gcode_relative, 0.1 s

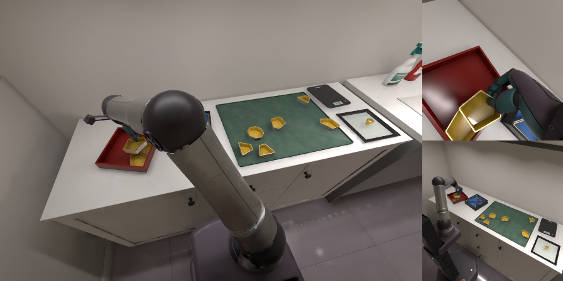R 551 347 93, -18 -1 -98, 98 5 -18, 0, tips 15 39 124, 24 52 125, 7 52 125, -10 43 55, -22 42 51. Base. Camera 17 137 651, 62 -15 -77, -23 -97 0

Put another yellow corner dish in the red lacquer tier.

M100 (base) 0.4 25.2 0.0
